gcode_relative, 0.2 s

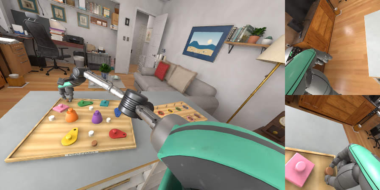R 774 -254 24, 0 1 -100, 92 39 1, 9, tips 15 30 125, 15 63 126, 6 43 74, -10 40 66, -21 39 59. L 447 220 385, 0 0 -100, -100 0 0, 96, tips 15 12 123, 21 -106 124, 4 -106 125, -13 -107 122, -28 -104 102. Base. Head -55 20. Camera 178 -76 415, 43 -77 -47, -79 -57 21

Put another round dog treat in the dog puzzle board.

T1 G91 G1 X-0.6 Y0.4 Z5.0 A0.0 B0.0 C0.0 S0.0
T1 M100 (thumb) 0.8 5.5 -1.7
T1 M100 (index) 1.7 -4.7 -3.4
T1 M100 (middle) 0.1 0.0 -3.2
T1 M100 (ring) 0.0 0.1 -2.7
T1 M100 (little) 0.6 -0.1 -1.6
